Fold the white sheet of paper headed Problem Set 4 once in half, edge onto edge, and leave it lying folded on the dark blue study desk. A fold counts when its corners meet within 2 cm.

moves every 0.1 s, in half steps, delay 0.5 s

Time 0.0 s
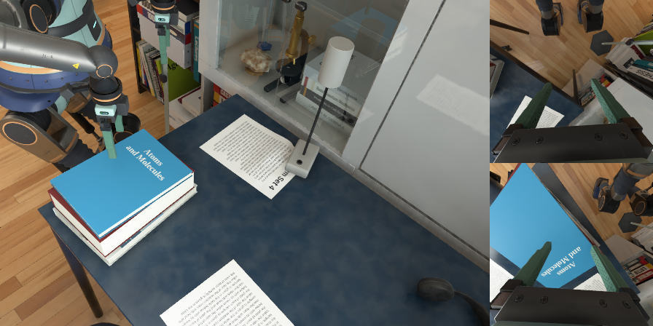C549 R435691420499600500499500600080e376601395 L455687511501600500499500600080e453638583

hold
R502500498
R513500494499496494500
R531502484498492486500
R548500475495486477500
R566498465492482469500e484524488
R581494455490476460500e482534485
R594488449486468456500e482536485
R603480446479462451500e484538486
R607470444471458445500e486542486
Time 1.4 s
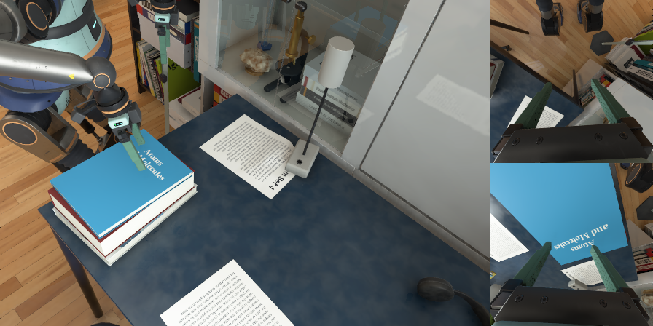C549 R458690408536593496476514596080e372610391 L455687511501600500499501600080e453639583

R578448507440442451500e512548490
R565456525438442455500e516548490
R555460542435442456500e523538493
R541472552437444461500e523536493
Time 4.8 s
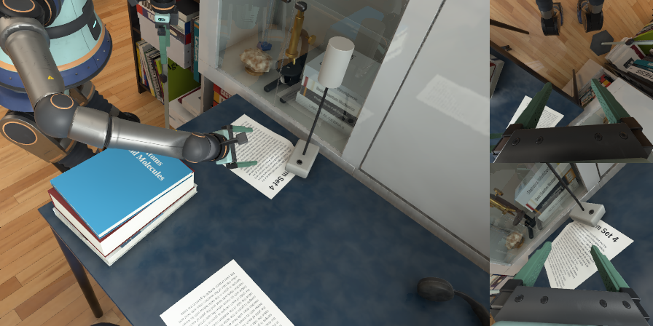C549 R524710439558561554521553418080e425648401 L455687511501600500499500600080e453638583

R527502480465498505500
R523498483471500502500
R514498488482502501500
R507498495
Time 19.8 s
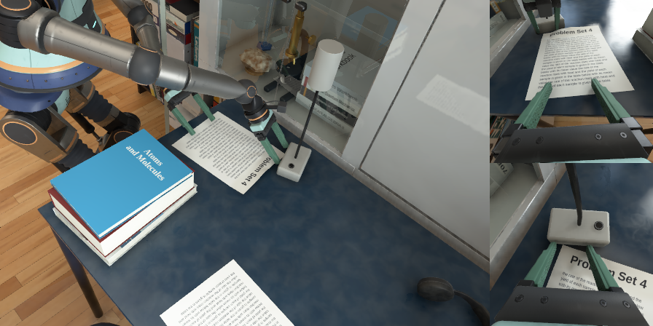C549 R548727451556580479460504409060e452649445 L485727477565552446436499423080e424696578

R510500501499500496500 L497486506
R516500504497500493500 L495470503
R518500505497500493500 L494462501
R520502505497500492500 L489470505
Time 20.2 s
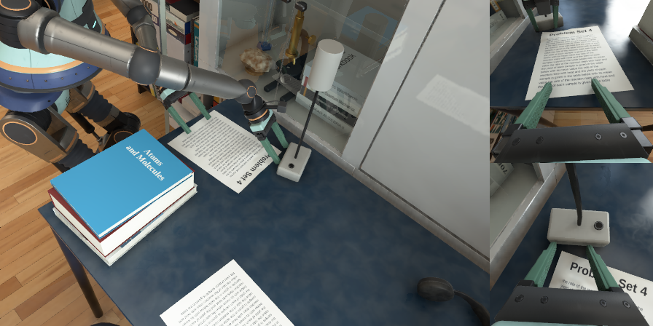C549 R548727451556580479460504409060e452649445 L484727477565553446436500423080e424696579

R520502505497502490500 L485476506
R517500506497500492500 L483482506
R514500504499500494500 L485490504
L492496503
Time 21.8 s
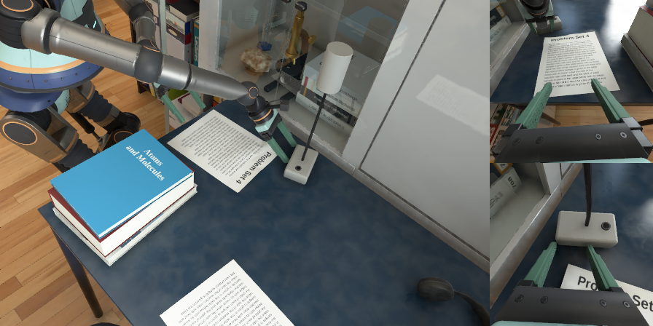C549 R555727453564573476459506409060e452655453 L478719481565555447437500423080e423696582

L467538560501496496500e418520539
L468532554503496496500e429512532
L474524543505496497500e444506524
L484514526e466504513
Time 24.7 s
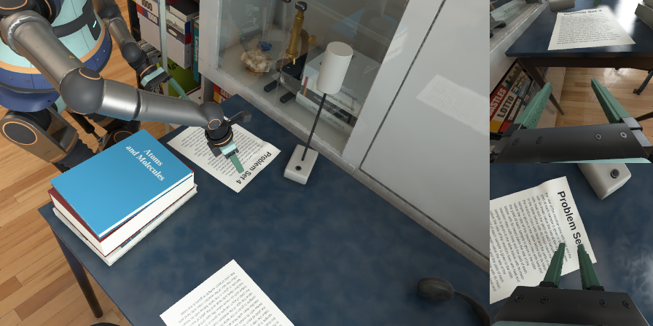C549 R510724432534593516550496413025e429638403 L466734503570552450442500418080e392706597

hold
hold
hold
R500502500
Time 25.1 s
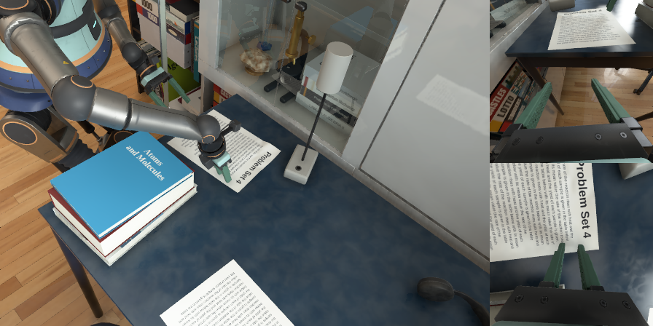C549 R504727427523595520566500425025e427640401 L466734503570552450442500418080e392706597

R502508500
R502514498
R502514498
R500510500
R491510509
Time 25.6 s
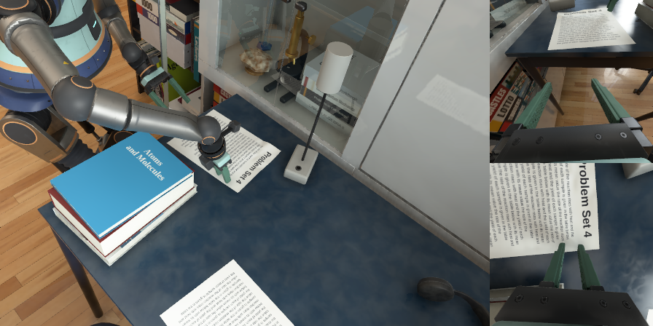C549 R504727427522596519566500425025e427640402 L466734503570552450442500418080e392706597

R481510520500500500500
R478510529502500498500
R481510534505498495500
R487510536507498493500
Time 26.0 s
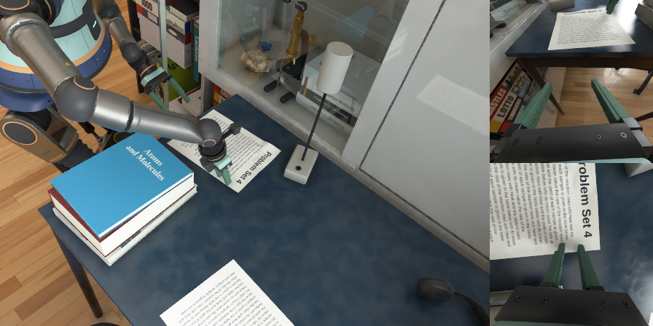C549 R504729427522595519566500425025e428641402 L466734503570552450442500418080e392706597

R493510537507498493500
R498508542509496491500
R504508545512496488500
R508506546514496484500
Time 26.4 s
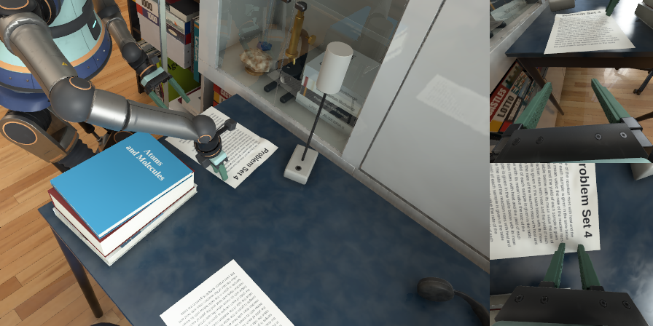C549 R501729433525594521567499425025e425641400 L466734503570552450442500418080e392706597

R512504546516496484500
R510504532512498490500
R504504515
hold
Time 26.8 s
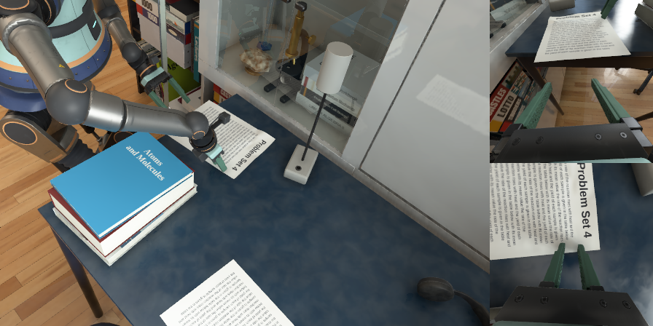C549 R501729441532590529568499427025e424642399 L466734503570552450442500418080e392706597

hold
R500490500
R500484500
R503486505
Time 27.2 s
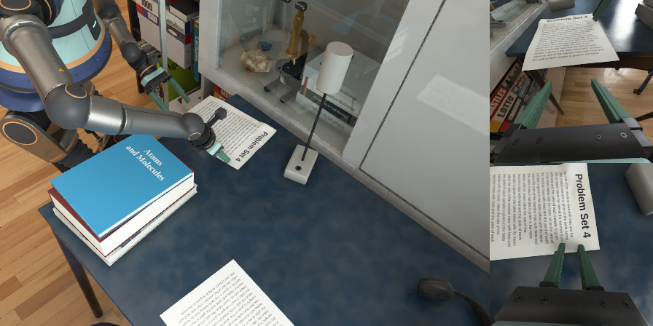C549 R503729448538585536569500428025e423644399 L466734503570552450442500418080e392706597

R505494511
R505498509
hold
hold
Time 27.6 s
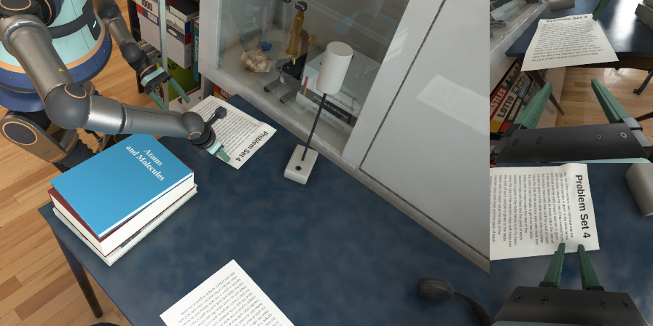C549 R503727448538585536569500428025e423643399 L466734503570552450442500418080e392706597

hold
R500508500
R500520498
R502524498
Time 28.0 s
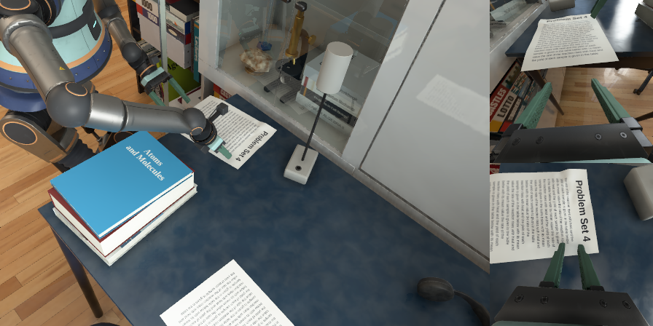C549 R504726449538585536569500428025e424643400 L466734503570552450442500418080e392706597

R502516500
R498514500
hold
hold
L524514489499500496500
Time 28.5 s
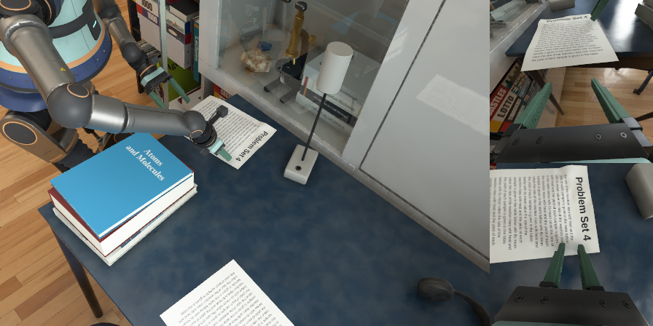C549 R504729449539585536569500428025e424644400 L466734503570552450442500418080e392706597

L548524478495502493500
R498512498 L552514473493502491500
L542494476492500489500
R496510497 L531472478492500489500
L525456481493500489500
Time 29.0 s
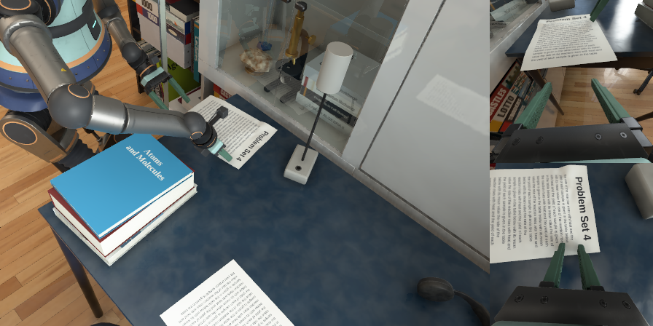C549 R505729449539584537569500428025e424645400 L466734503570551450442500418080e392707596

L523454483495500491500
L523462483497500495500
L527470480
L531482478
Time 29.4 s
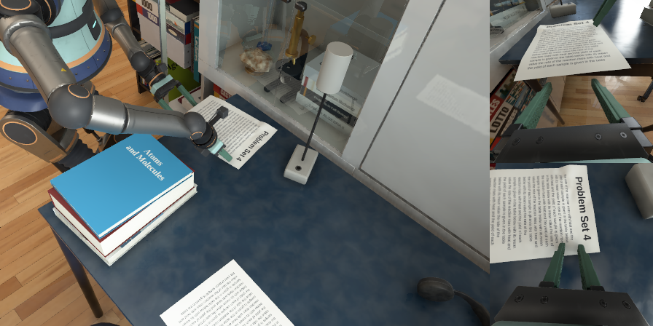C549 R505729449539584537569500428025e424645400 L476736498573543447442500419080e396707591

L536486475
L538484473e531494470
L538474473
L542464472501500504500
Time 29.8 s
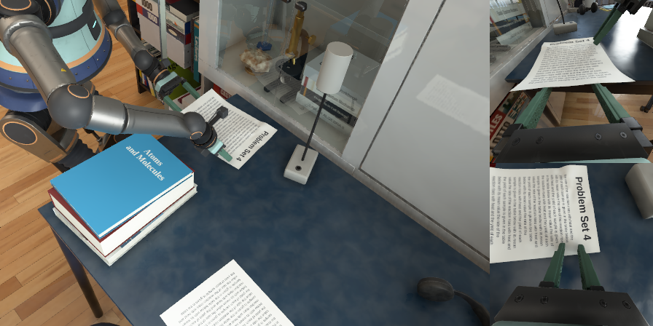C549 R505729449539584537569500428025e424645400 L481726494575537446442500419080e401706588

L545464468505500509500
L547472464507500509500
L552482463508500511500
L556490461508500511500
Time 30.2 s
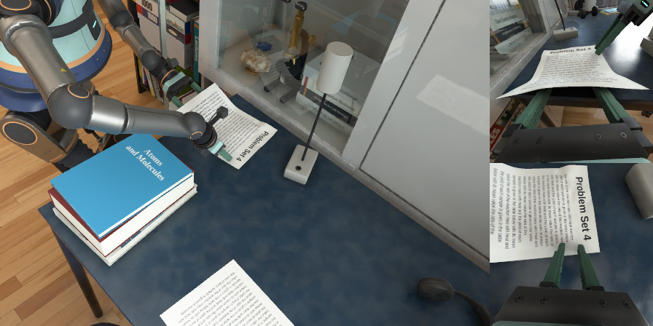C549 R505729449539584537569500428025e424645400 L489723488575538446442500419080e408705582

L556498460508500511500e563446452
L552504463508500511500
L533502478
L511500492
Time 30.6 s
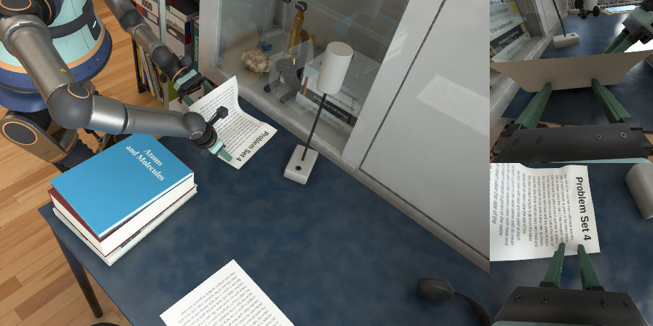C549 R505729449539584537569500428025e424645400 L499716481573544447442500419080e422698574

hold
L500500500
hold
hold
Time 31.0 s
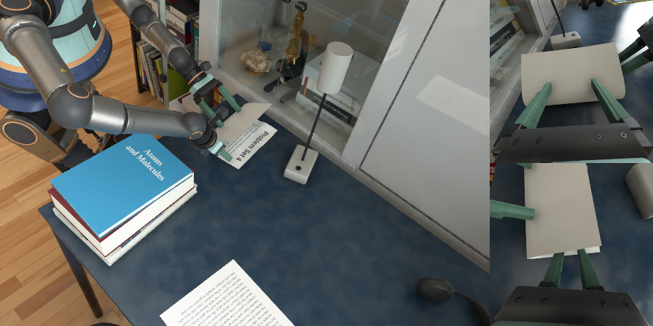C549 R505729449539584537569500428025e424645400 L510715473569552450442500419080e432688564

hold
hold
hold
L513508492503500508500
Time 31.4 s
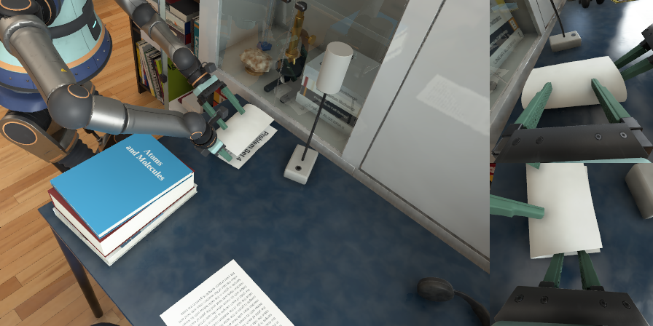C549 R505729449539584537569500428025e424645400 L511715473569553450441500419080e432688564

L525514483508498513500
L520520487507498509500
L509530495503500505500
L504536501
L500534498
L498522498
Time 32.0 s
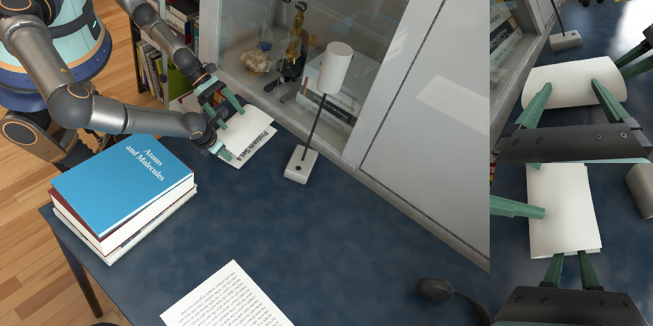C549 R505729449539584537569500428025e424645400 L512716472567556451442499419080e434685560

L500508500
hold
hold
L502502500
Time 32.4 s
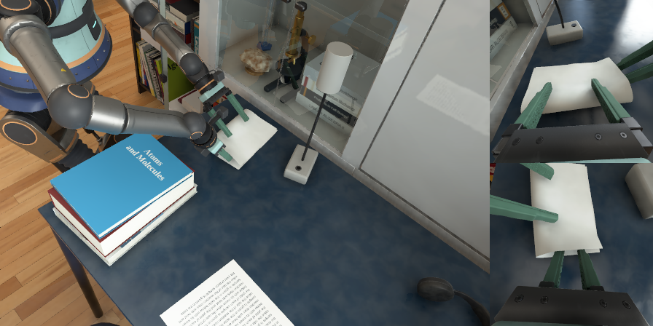C549 R505729449539584537569500428025e424645400 L514722471566559453442500419080e434684558

L502508500
L502510498
L500512498
L500512500e502498500
L500514500e506494503
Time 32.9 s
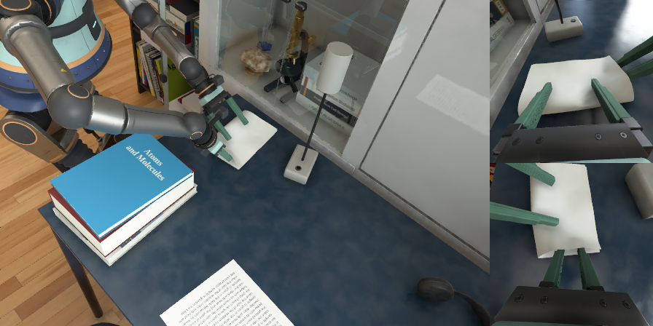C549 R505729449539584537569500428025e424645400 L514724470566559453442500419080e434684557

L502512502e506494503
L502512500
L502516502
L500502502
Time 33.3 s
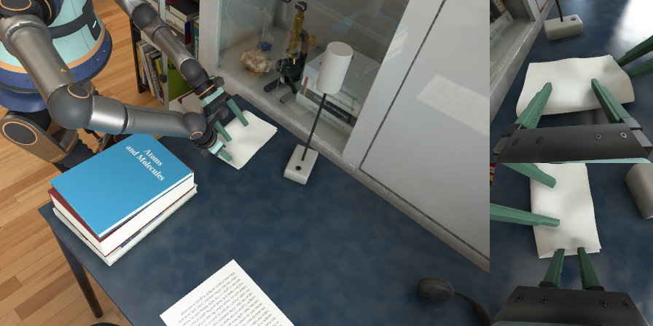C549 R505729449539584537569500428025e424645400 L514726470565559453442500419080e434684557

R498510500
L502502500
L502502500500500500500
hold
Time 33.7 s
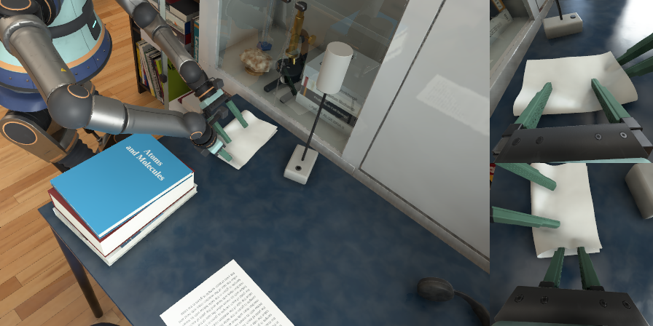C549 R504729449539584537569499428025e424645400 L514727470566558452442500419080e434683557

hold
hold
L502504500502502500500
L504504499502506500500
L506502499500506500500
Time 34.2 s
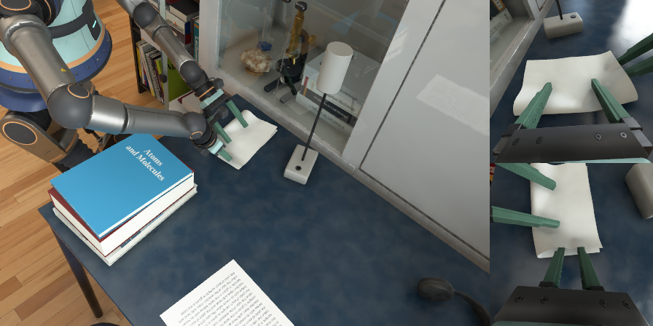C549 R505729449539585537569500428025e424645400 L514727470566559453442500419080e435683558

R495502495 L504502499500504500500
R491496491
R491490480
R488484474
R490478474
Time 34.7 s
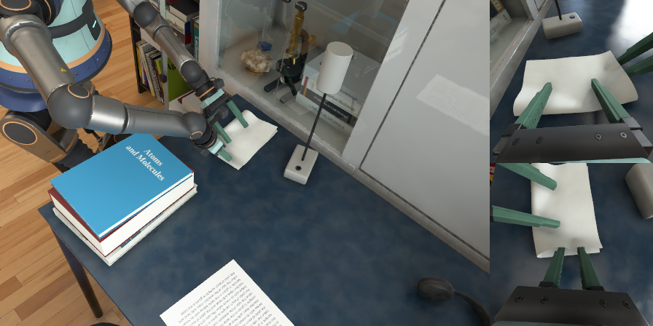C549 R505729449539585537569500428025e424645400 L515727470564559451440500420080e435683558

R495472479
R511470493
R525474510
R533492523
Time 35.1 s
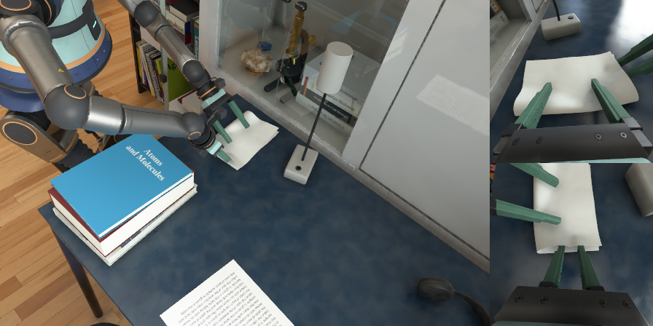C549 R503727446538585536569500428025e421643398 L515727470564559450439500421080e436682558

R535514527
R525534522
R516540514 L500500500
R507534505 L500486500505498505500
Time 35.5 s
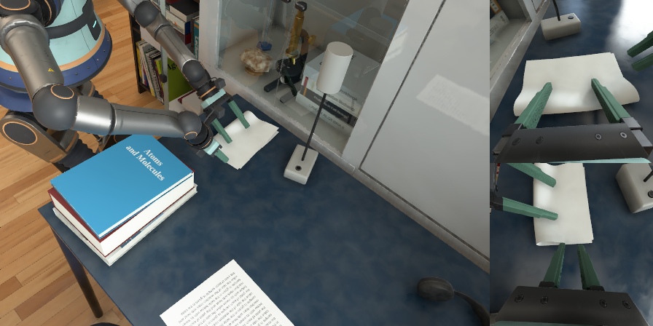C549 R503721443539585536569499428025e421642397 L515727470564559450439500421080e436682558

R502526502 L498470500507496509500
R500514500 L492456501505498507500
L484458510
L477474519
